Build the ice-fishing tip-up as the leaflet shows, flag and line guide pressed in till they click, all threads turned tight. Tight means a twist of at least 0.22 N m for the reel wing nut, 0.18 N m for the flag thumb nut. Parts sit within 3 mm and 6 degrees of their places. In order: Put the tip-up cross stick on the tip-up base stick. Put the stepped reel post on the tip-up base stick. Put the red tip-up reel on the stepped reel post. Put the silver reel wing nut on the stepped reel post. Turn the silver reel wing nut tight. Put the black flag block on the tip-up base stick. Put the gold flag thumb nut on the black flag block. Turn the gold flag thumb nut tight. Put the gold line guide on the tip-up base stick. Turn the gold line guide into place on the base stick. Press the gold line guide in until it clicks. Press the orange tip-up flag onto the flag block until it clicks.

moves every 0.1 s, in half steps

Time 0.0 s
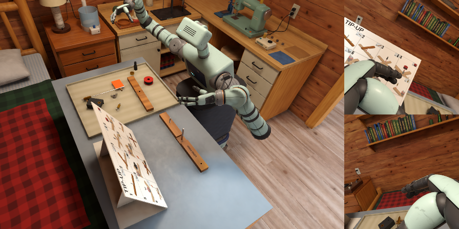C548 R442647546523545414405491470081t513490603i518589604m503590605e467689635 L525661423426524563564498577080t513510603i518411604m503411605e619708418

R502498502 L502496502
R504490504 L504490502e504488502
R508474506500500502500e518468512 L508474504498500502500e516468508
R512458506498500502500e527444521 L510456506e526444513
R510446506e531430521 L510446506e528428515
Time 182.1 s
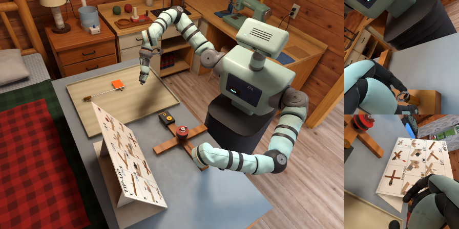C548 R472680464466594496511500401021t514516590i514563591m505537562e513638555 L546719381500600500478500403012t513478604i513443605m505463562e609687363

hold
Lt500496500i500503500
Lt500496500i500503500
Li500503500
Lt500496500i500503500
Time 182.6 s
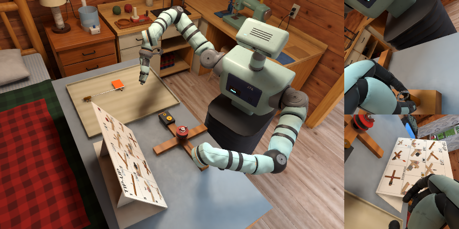C548 R472680464466594496511500401021t514516590i514563591m505537562e513638555 L546719381500600500478500402003t513472604i513448605m505463562e609688363

Lt500496500i500503500
Lt499500500i499500500
Lt500497499i500504499m500500499
Lt501493497i501508497m500500497
Lt502490496i502510496
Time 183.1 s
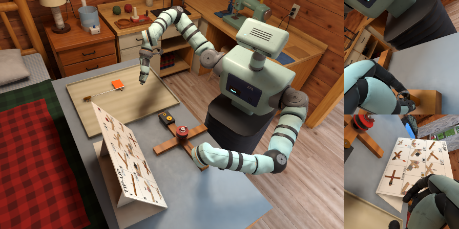C548 R472680464466594496511500401021t514516590i514563591m505537562e513638555 L546719381500600500478500402001t513470604i513449605m505463561e609688363

Lt501490497i501509497m500500497
Lt501490497m500500497
hold
Lm500500497
Li502509497
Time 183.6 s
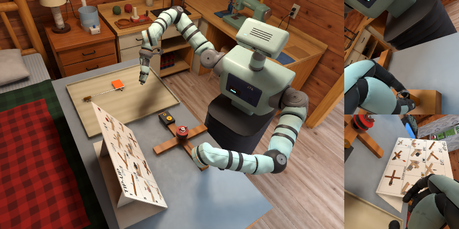C548 R472680464466594496511500401021t514516590i514563591m505537562e513638555 L546719381500600500478500402001t513469604i513449605m505463557e609688363

hold
Lm500500498
hold
hold
Lm500499498
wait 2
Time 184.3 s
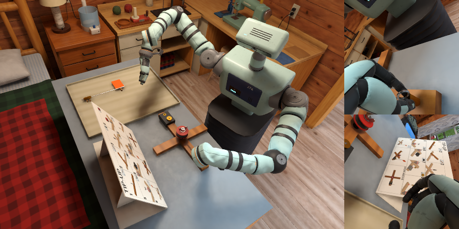C548 R472680464466594496511500401021t514516590i514563591m505537562e513638555 L546719381500600500478500402001t513469604i514449605m506462553e609688363

L502496500500496500500
L502494500500492500500
L504494500500486500500
L504496500500476500500
L504498500500472500500
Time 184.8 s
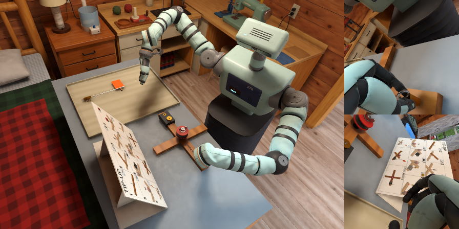C548 R472680464466594496511500401021t514516590i514563591m505537562e513638555 L546719381500600500489500401001t513469604i514449605m506462553e612689362

L504498500500470502500e518522496
L502498500500470502500
L502496500500470500500
L504496500500470500500
L504496500500470500500
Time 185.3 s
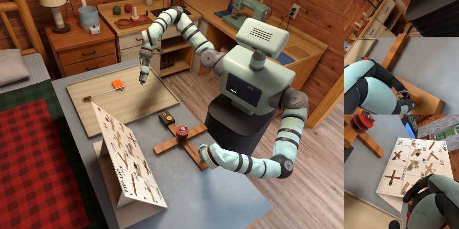C548 R472680464466594496511500401021t514516590i514563591m505537562e513638555 L546719381500600499518500402001t513469604i514449605m506462553e618693360

L504498500500470500500
L504498500500470500500
L502496500502470502500
L502496500502472502500
L504498500500476500500
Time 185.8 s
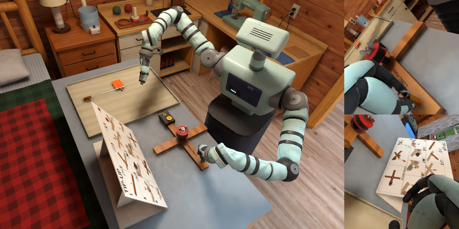C548 R472680464466594496511500401021t514516590i514563591m505537562e513638555 L546719381500600500546500411001t513469604i514449605m506462553e624696359

L504498500500482500500
hold
hold
hold
L502496500500496500500
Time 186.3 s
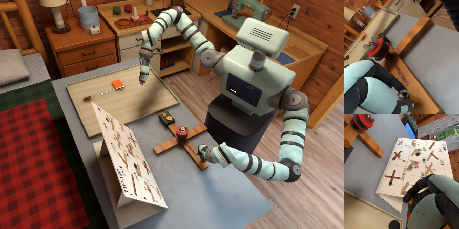C548 R472680464466594496511500401021t514516590i514563591m505537562e513638555 L546719381500600500553500415001t513469604i514449605m506462553e626696358

L502496500500492500500
L502498500500488500500
L504498500500488500500
L504498500500492502500
L502500500
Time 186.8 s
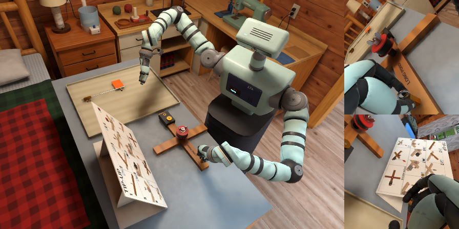C548 R472680464466594496511500401021t514516590i514563591m505537562e513638555 L546719381499600500560500420001t513469604i514449605m506462553e628697358

L502500500
hold
hold
Lt501495499i500505499
Lt501500500i500501500
Lt500501500i500499500
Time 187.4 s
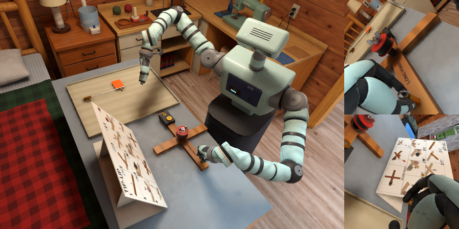C548 R472680464466594496511500401021t514516590i514563591m505537562e513638555 L546719381499600500560500420002t513470604i514449605m506462553e628697358

Lt500502500i501498500
Li500498500
Lt500503500i500497500
hold
Lt500505500m500501503
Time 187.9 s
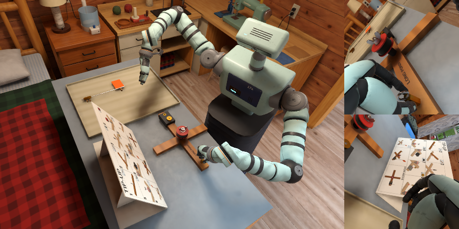C548 R472680464466594496511500401021t514516590i514563591m505537562e513638555 L546719381499600500560500420007t513473604i514445605m506462553e628697358

Li499499500m500500505
Li499499500m500500505
Lt500502500i499499500m500500505
Lm500499503
Lm500500502
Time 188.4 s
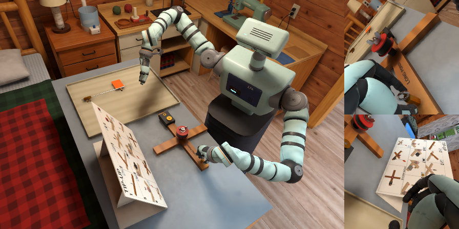C548 R472680464466594496511500401021t514516590i514563591m505537562e513638555 L546719381499600500560500420012t513477604i513444605m506462560e628697358

Lm500500502
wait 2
L502488502m500500501
L504476502
L504464500502496502500m500501501
L502458500504492504500
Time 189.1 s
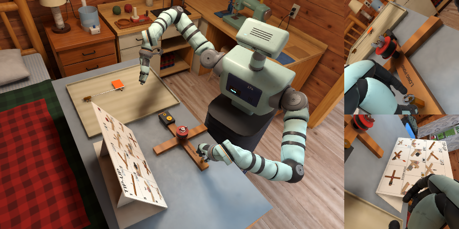C548 R472680464466594496511500401021t514516590i514563591m505537562e513638555 L546715381499600500561501421011t513478604i513444605m506463562e628695357

L504466498508484508500e512506498
L506474498514478514500
L506480498518474518500
L506484498518472518500
L506484498516472516500
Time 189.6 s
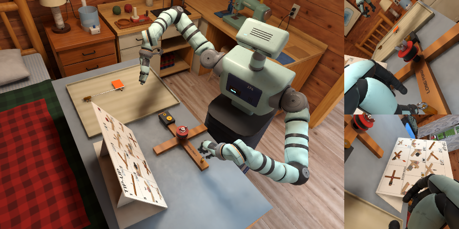C548 R472680464466594496511500401021t514516590i514563591m505537562e513638555 L546708381484598511575519437011t513478604i513444605m506464562e635699357

L504484500516474516500
L504488500512482514500
L504492500508488508500
L502494500504494504500
hold
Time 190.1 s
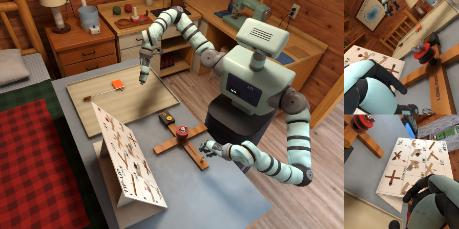C548 R472680464466594496511500401021t514516590i514563591m505537562e513638555 L547706381473595516582532452011t513478604i513444605m506464562e641704358

L502498502
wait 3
Lt503499500i500497501m500500501
Lt522489498i499480500m499500512
Lt539472488i503456492m497475538
Lt540457474i507448482m496431537
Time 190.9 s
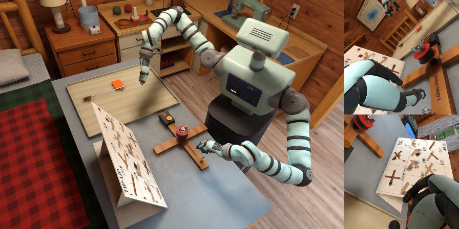C548 R472680464466594496511500401021t514516590i514563591m505537562e513638555 L546706381472595516581532452015t543463600i513414603m504456589e641704358

Lt520450464i508459479m499414513
Lt498458467i507479485m501433489
Lt492475479i504491492
Lt494492494i501500501m501493494
Lt498505504i496517514m500517510
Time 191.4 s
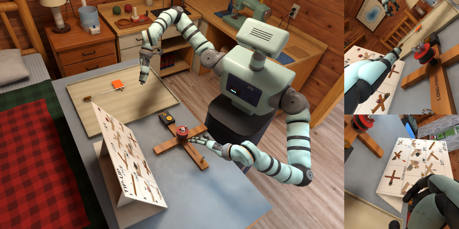C548 R472680464466594496511500401021t514516590i514563591m505537562e513638555 L546706381472595516581532452022t552416564i521384586m504377591e641704358

Lt494518511i492544523m499558513
Lt484528510i493566517m501581485
Lt474536502i497556507m502566463
Lt475531495i500533499m502532464
Lt482519494i501513498
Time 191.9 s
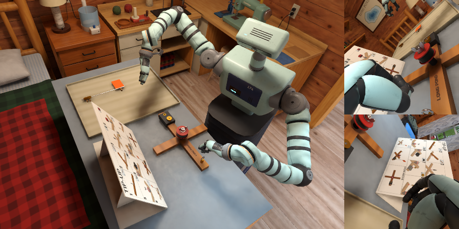C548 R472680464466594496511500401021t514516590i514563591m505537562e513638555 L547706381472595516581532452000t525455571i514453606m505463569e641704358

Lt491510497m500502494
Lt496505498m500500495
L504500500t498502498i500502499
L504504498t498502499i500503499
L506510498i500503499
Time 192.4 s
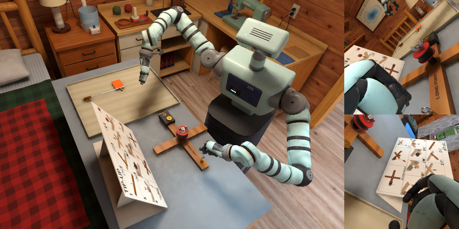C548 R472680464466594496511500401021t514516590i514563591m505537562e513638555 L547707381472595516581532451000t518462568i514458605m505463563e642705358

L508518496502498500500i501503499
L506518496
L506512496500500502500i500501500
L506508498
hold
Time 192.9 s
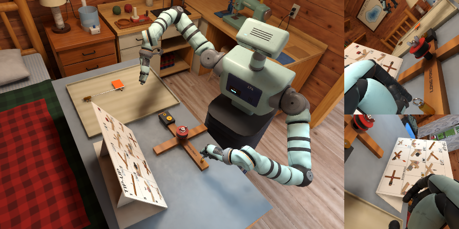C548 R472680464466594496511500401021t514516590i514563591m505537562e513638555 L548711380472594517581533452000t518463568i514459605m505463563e644708360

hold
hold
L500498502
L498498504
L498498506
L498500504
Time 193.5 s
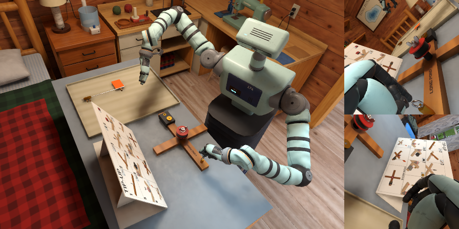C548 R472680464466594496511500401021t514516590i514563591m505537562e513638555 L547711381472594517581533452000t518463568i514460605m505463563e643708360

L500502502
L504504502
L504504500
hold
L502500500
hold
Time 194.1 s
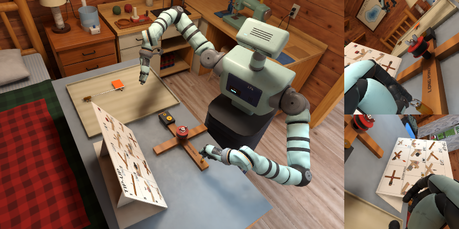C548 R472680464466594496511500401021t514516590i514563591m505537562e513638555 L547713381472594517581533452000t518463568i514460605m505463563e643709360

hold
L504500500
L504504500
L504506500
L504510500
L502512498
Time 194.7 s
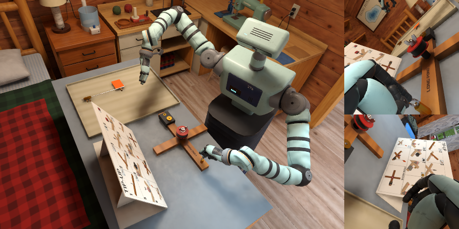C548 R473680464466594496511500401021t514516590i514563591m505537562e513638555 L548713381471594517581533452000t518463568i514459605m505463563e644709361

L502512498
L502512498
hold
Li500502499
hold
hold
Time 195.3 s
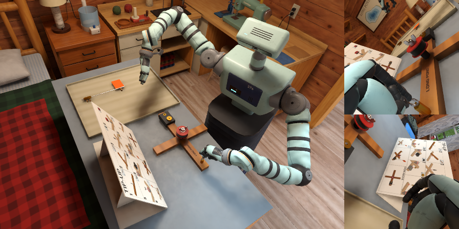C548 R473680464466594496511500401021t514516590i514563591m505537562e513638554 L548714381471594517581534452000t518463568i514458605m505463563e644710361

Rt500498504i500502505m500500504 Li500501500
Rt500492511i501511512m499503519 Li501503499
Rt501482513i503520513m499521536
Rt501477509i504521507m500541537
Rt500482503i505511502m501549524 Li500502500
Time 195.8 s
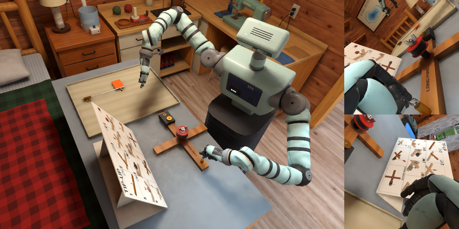C548 R473680464466594496511500401056t514500604i516583605m504554597e513638554 L548714381471594517581534452000t518463568i515458605m505463563e644710361

Rt498491500i504506499m501531508
Rt498496499m501518500 Li500503499
Li500503499
hold
hold
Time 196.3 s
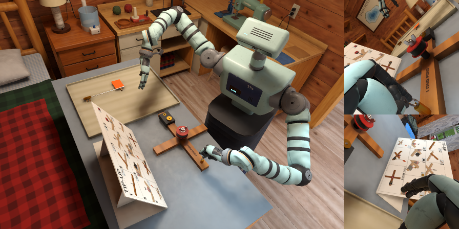C548 R473680464466594496511500401081t512490603i520589604m505589605e513638554 L548714381471594517581534452000t518463568i514459605m505463563e644710361

Li500503499
hold
hold
Li500504499
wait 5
R500498498500502500500t500502501i500499501m500499501
R494500494496508500500t500511501i500490501m500493500 L500508498i501505498
R484502490492516498500t500516501i500484501m500488500 L500500498
R468508485488532496500m500489500 L500484498
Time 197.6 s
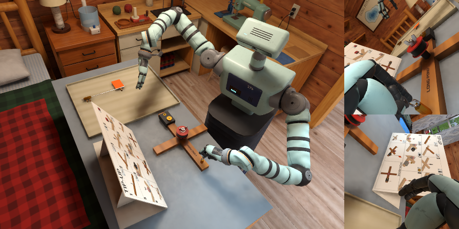C548 R469681463467594496501496400065t513502605i520577605m505581605e512639554 L547713381472594517581533452000t518463568i515461604m505463563e644709361

R454512483482544496500t500511500i500489500m500488500 L504462496
R446514485478550495500t500512500i500488500m500488500 L514444486496496500500i499500500
R444516489478554495500t500513500i500488500m500488500 L529438471492492498500i499498501
R444520491476556495500t500512500i500488500m500488500 L547446447488486498500i499497501e538458483
R442522492476556495500t500509500i500495500m500488500 L564456426484480496500i500498501e558460488
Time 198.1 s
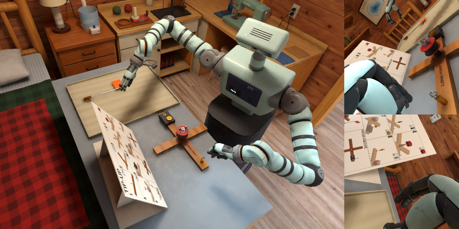C548 R453687458470595492453478415031t512518605i520560605m505563605e504650551 L555699371472596507586528457000t518463568i515461604m505463563e649699356

R440522494476556497500t500503500i500495500m500495500 L578462416480476493500e572454490
R440524496476558497500t500503500m500495500 L586462418478476493500e580450496
R442526502476558497500t501507498i500495499m500497499 L592462422478476491500e584448504
R444524505478556497500t500501500i500499500m500498500 L596462428480476489500e582444510
R442526508478556497500 L602462437480474487500e584442518
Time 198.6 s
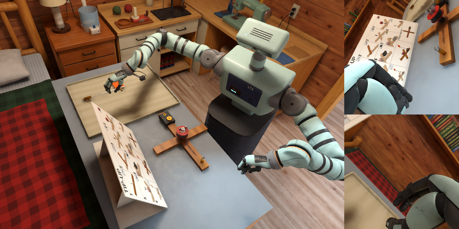C548 R438694458470594487418467452019t513525604i520555605m505557605e496667545 L577690351479597485595516472000t518463568i515460605m505463563e671685356

R442528510476556499500 L604462441480474485500e581440526
R444528515476556499500 L603462449482476486500e577440534
R444528517478558497500 L599466459484478486500e567454536
R445530521478558497500 L575474472488484488500
R445530523476558499500 L548484483492490490500
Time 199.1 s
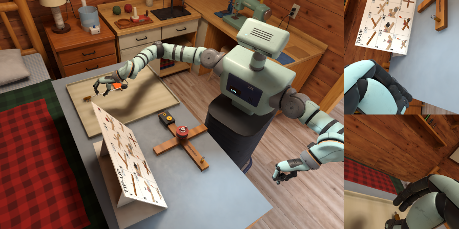C548 R420703462465592483407467515022t512522605i520556605m505557605e491680534 L604681337496594467600502492000t518463568i515460605m505463563e691672365

R445530527476558499500 L524492493496494494500
R449530533478558499500
R455528537478558499500
R459526541478556499500 L504498502
R467524545478554501500
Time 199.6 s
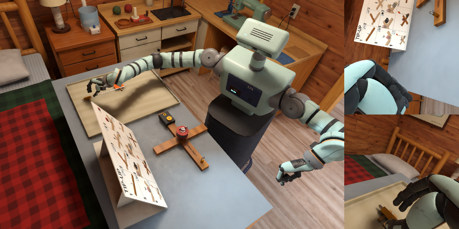C548 R406711472457589484429478567022t512522605i520556605m505557605e489689522 L606680336498594466600500494000t518463568i515460605m505463563e692671366

R477522545480550501500
R487516536486538500500
R493508524492524500500
R500502514496512502500
R502498506
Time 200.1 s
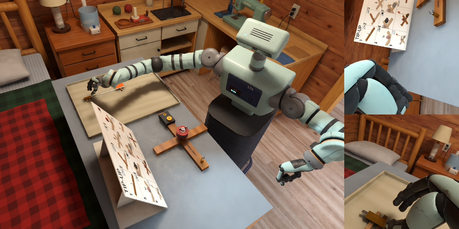C548 R403715478453587486448486584022t512522605i520556605m505557605e489692517 L606681336498594466600500494000t518463568i515460605m505463563e692671366

R502496502500500500500
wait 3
R500498502
L502498502
hold
hold
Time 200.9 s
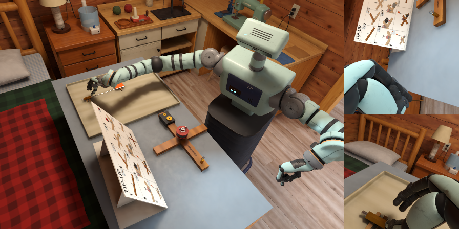C548 R403715479453587486448486584022t512522605i520556605m505557605e489692517 L606681336498594466600500494000t518463568i515460605m505463563e692671366

R498504500
R496514500500502500500
R492524500
R488530498
R490528498e498500482
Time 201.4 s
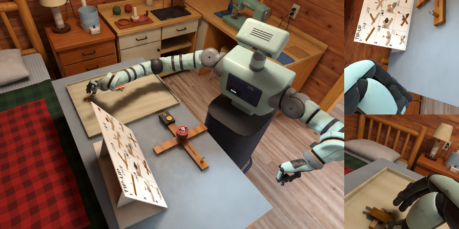C548 R401720478453587486449486585022t512522605i520556605m505557605e489694514 L606681336498594466600500494000t518463568i515460605m505463563e692671366

R492520500
R494512502
R498506500
R500502500
R500502500500502500500
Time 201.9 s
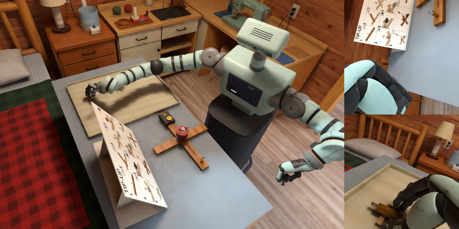C548 R399724478453587486449486585021t513523604i520556605m505557605e489693512 L606681336498594466600500494000t518463568i515460605m505463563e692671366

hold
hold
Rt500501500i500497500m500497500
Rt500504500i500495500m500495500
Rm500495500
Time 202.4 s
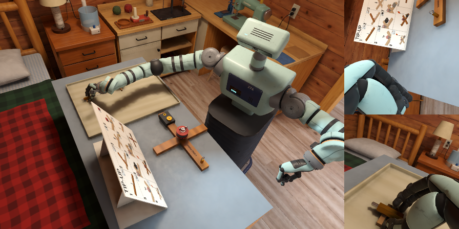C548 R399724477453587487449486585018t513524604i520554605m505555605e489693511 L606681336498594466600500494000t518463568i515460605m505463563e692671366

Rt500504500i500495500m500495500
Rt500504500i500495500m500495500
Rt499504500i500495500m500494500
Rt499499500i500494500m500500499
Ri500494500
